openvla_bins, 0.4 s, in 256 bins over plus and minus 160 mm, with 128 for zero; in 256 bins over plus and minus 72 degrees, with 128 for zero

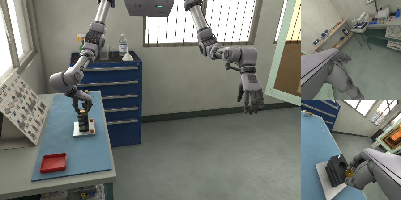R -350 59 1218, -4 91 41, 68 -28 68, 19, tips 14 29 124, 22 64 125, 5 63 124, -11 41 63, -27 38 57. L 408 23 1037, -3 91 41, 0 -41 91, 96, tips 15 12 123, 26 -105 124, 5 -106 125, -16 -106 122, -40 -102 103. Base. Camera 703, 3 -91 -41

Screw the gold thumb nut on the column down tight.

128 128 128 126 199 160 9 129 131 127 128 125 126 128 126 127 128 128 125 128 128 127 128 128 128 128 128 128 255 128 128 128 128 128 128 128 128 128 128 128 128 128 128 128 128 128 128
